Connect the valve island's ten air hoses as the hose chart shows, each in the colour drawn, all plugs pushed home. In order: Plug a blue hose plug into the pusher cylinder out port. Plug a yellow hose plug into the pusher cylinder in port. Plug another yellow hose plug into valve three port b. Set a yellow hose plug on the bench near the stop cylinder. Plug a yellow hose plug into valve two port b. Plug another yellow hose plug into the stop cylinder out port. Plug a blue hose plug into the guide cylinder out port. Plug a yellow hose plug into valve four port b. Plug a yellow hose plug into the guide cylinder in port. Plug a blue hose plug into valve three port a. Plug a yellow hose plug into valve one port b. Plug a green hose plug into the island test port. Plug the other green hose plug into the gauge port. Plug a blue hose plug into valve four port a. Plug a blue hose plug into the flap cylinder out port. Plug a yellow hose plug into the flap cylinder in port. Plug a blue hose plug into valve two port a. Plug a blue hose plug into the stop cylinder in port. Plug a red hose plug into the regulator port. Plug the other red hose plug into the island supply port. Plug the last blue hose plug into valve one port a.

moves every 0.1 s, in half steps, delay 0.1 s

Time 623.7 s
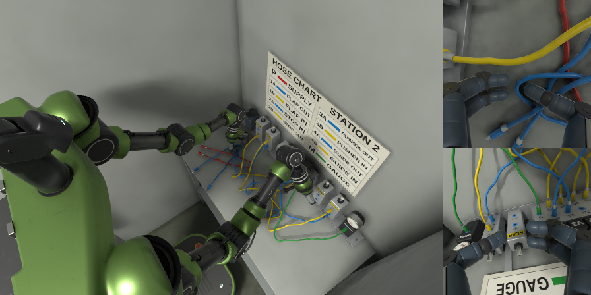C558 R551769359521597513461496592024t500479630i512520630m488520631e478738304 L490820448529596501429523433018t500518629i512482630m488483631e430729402

L500500496500500500500
Lt500496500i500504500m500504500
Lt500495500i500505500m500505500
Li500505500m500505500
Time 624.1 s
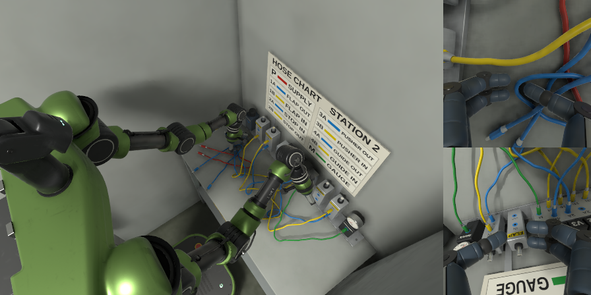C558 R551769359521597513461496592024t500479630i512520630m488520631e478738304 L490820448529596501429522433015t500516629i512484631m488484630e430728403

L498498498t500495500i500505500m500505500
Lt500495500i500505500m500505500
Lt500495500i500505500m500505500
Lt500495500i500505500m500505500
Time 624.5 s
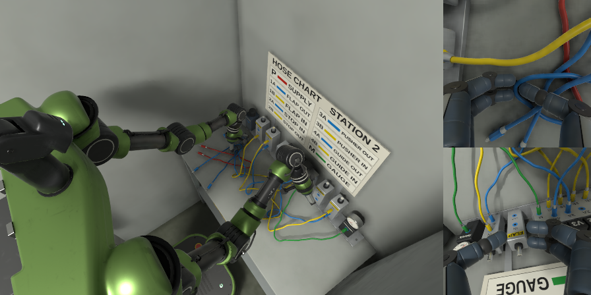C558 R551769359521597513461496592024t500479630i512520630m488520631e478738304 L490820448529596501429522433002t500510629i512491631m488490631e430729403

Lt500495500i500505500m500506499
Lt500495500i500505500m500506499
Lt500494500i500505500m500507499
Lt500499499i500506499m500502498
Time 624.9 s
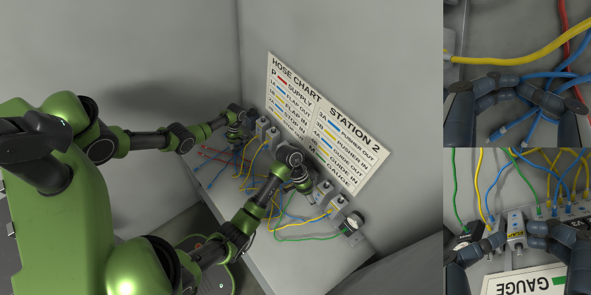C558 R551769359521597513461496592024t500479630i512520630m488520631e478738304 L490820448529596501429522433000t500508631i512494632m488492632e430729403

Lt500495497i500504498m500505497
Lt500492495i500506496m500507496
Lt500490493i500507495m500509495
hold
